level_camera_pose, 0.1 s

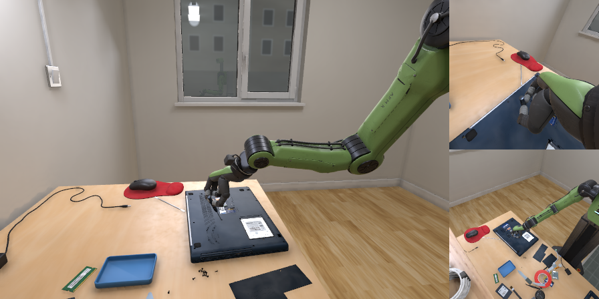R -33 351 635, -28 95 -17, -53 0 85, 1, tips 18 35 106, 19 56 108, 6 45 66, -10 42 59. Camera 1181, 0 27 96, 100 -1 0
R492588409472595483447500585001t500500500i500500500m500500500r500500500

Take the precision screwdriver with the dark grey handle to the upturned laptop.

R492588409473595483446500584000t500502499i500497498
